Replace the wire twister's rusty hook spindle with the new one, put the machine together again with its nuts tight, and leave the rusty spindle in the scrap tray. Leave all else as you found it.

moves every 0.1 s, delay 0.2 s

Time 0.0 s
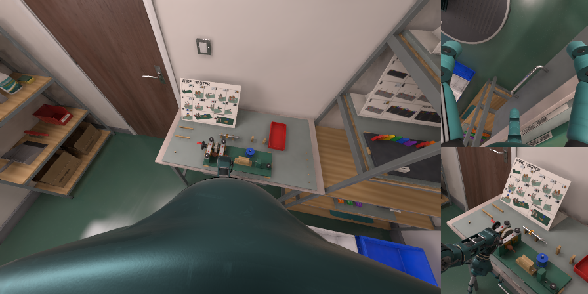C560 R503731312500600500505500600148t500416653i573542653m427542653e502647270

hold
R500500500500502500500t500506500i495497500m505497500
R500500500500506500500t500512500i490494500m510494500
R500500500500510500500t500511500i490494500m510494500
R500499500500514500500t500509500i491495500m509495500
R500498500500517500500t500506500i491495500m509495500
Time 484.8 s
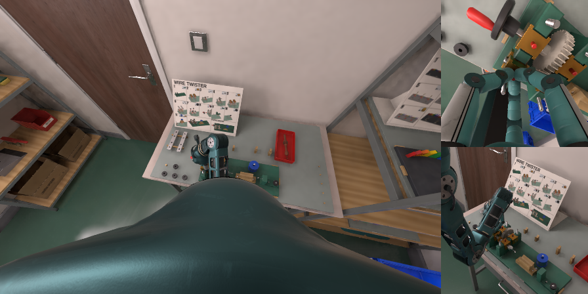C560 R478677328499600499599501486001t500490652i507504652m492505652e500648267

R501503500i486497492m517495490
R501504500i486497492m517495490
R500505500i486497492m517495490
R500505500i486497493m517495491
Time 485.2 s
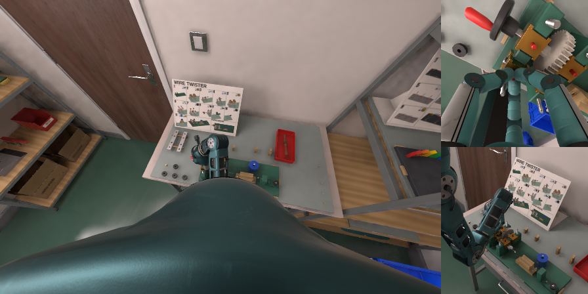C560 R478679328499600499599501486001t500490652i507504652m492505652e500648266

R500505500i486497493m517495491
R500505500i486497493m517495491
R500503499i486497492m517495490
Ri486497492m517495490
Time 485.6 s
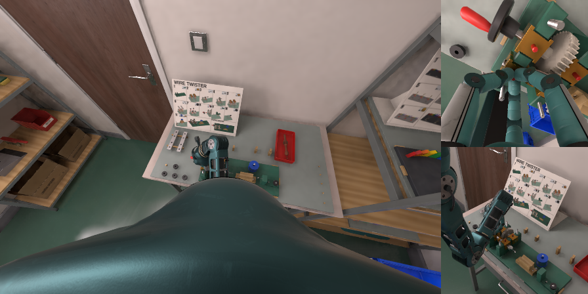C560 R478681328499600499599501486001t500490652i507504652m492505652e501648265

Ri486497492m517495490
Ri486497493m517495491
Ri486497493m516496491
Rt500507497i493498497m509498496
Rt500499500i499500500m501500500
R500500500i501500500m499500500
Rt500499500i501501500m499501500
R500499500t500498499i502501499m498501499
R500495500t500497499i502501499m498501499
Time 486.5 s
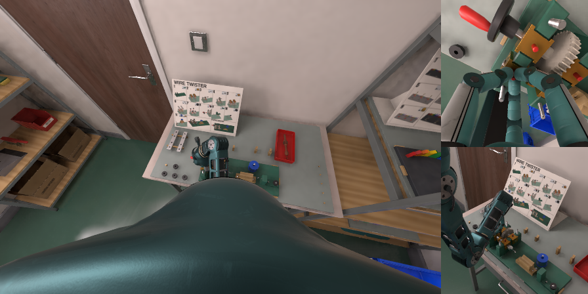C560 R478681328499600499599501486004t500488653i508505653m490506653e500648265

R500490500t500494500i506504500m495503500
R501485501t500496500
R501486501
R500493500
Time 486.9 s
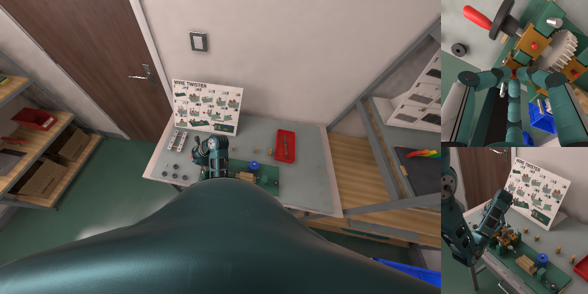C560 R478678328499600499599501486013t500484652i512507652m487507652e500648266

hold
R500500500
hold
R498497501502499500500
R495491504504498498500
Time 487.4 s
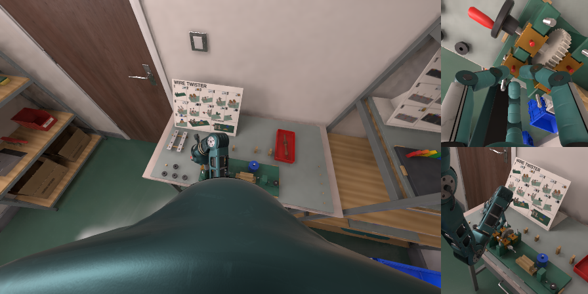C560 R479676328499600499599501486018t500483652i515508652m485509652e500648267

R489488509506496497500t500494500i505503500m495503500
R482490516509494497500t500489500i510506500m491505500
R476495522511493497500
R472498526511492497500
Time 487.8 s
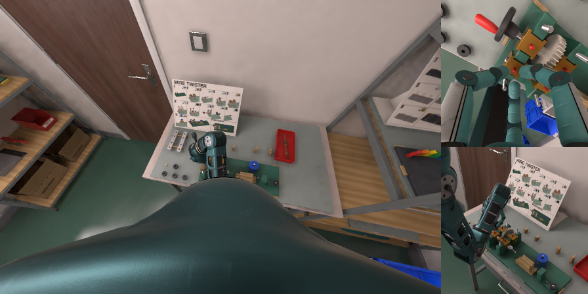C560 R476672331501600505599499489020t500482652i516509652m484509652e499647269

R471500529511491497500
R473502530510491497500m499501500
R474502530510491496500
R473501531510492496500
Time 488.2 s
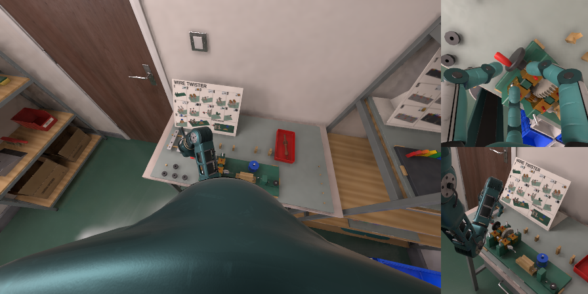C560 R465671342504598521600495501039t500472652i524514652m476514652e495646274

R474502531509492496500
R476506532509492496500
R478510533508493496500
R480514533507493496500
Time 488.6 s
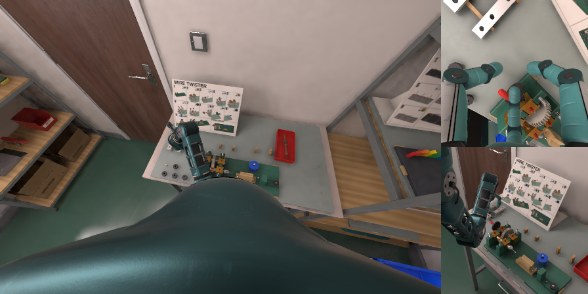C560 R453672355507594535599488512040t500472652i525514652m476514652e489643281

R482518532507493496500
R482522529507494496500
R484526524506495497500
R487528516505495497500
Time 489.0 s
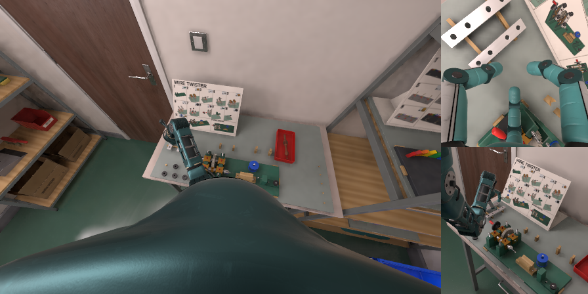C560 R444678370509589545596480521040t500472652i525514652m476514652e483638289

R492527509504496498500
R496523505503498499500
R499516502
R500507500500499500500
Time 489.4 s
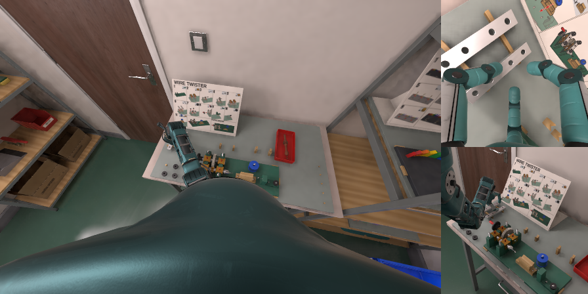C560 R438689377510585553593473526040t500472652i525514652m476514652e479634293

hold
hold
R500504500
R500508500
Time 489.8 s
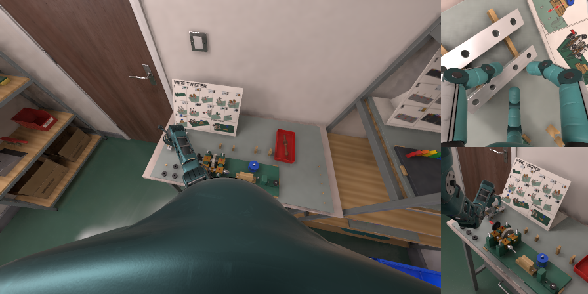C560 R437693378509584554592473527040t500472652i525514652m476514652e479634294

R500509500
R500509500
R500507500
R500504500
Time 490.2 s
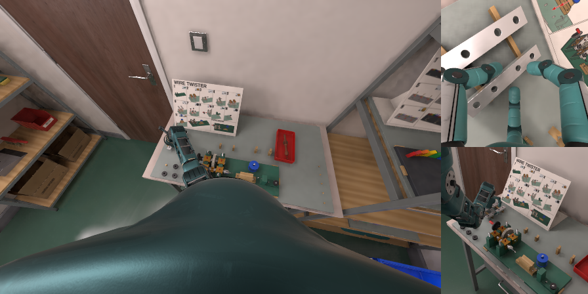C560 R437696378509584553592473527040t500472652i525514652m476514652e479634294

hold
hold
Rt500502500i498499500m502499500
R500500500t500504500i496498500m504497500
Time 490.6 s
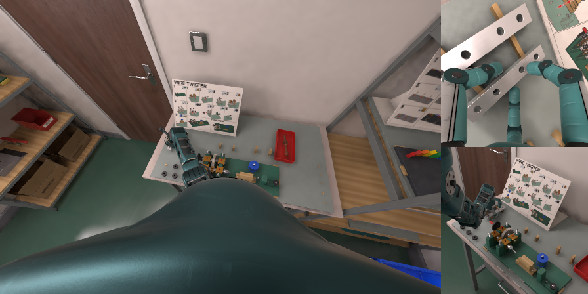C560 R437698378509584553592473527040t500472652i525514652m476514652e478633294

Ri496498500
Rt500504501i496498500m504497500
Rt500504501i496498500m504497500
Rt500504500i496498500
Rt500504498i494497498m506496497
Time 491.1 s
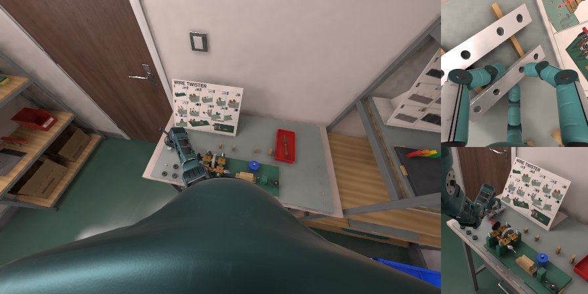C560 R437698378509584553592473527030t500477653i521512652m480512653e478633294

Rt500509495i488493494m513493493
Rt500514493i484491490m519489489
hold
Rt500514494i492495496
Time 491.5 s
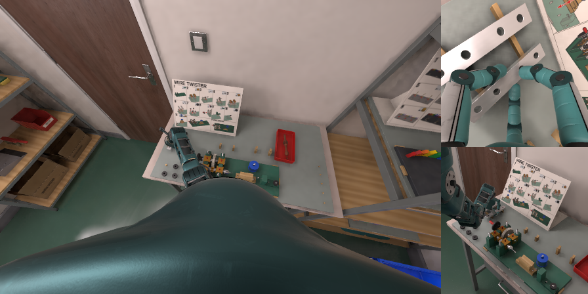C560 R437698378509584553592473527019t500479652i511507649m482510652e478633294

Ri497499500
hold
hold
R500498500t500513494i501501500m517490491
R500496500t500512495i502501501m516491492
